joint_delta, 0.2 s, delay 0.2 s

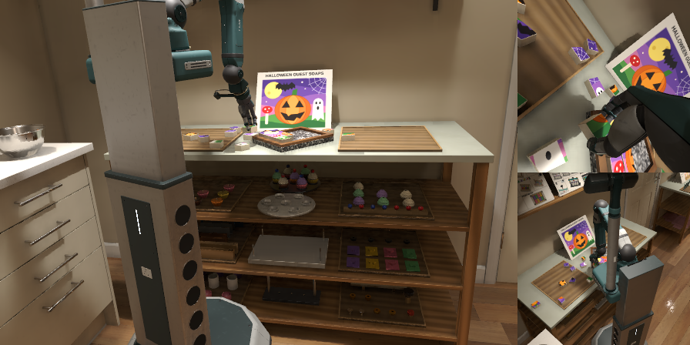R joints -2 56 130 -38 -21, 453 18 81, -5 -22 -98, 94 32 -12, 37, tips 15 20 124, 21 72 125, 4 72 125. Torso joints 876. Base. Camera -831 -954 402, 77 56 -31, 57 -82 -6

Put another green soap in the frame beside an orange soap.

R675508415572513486t500508499i500496499m500496499 B500500500
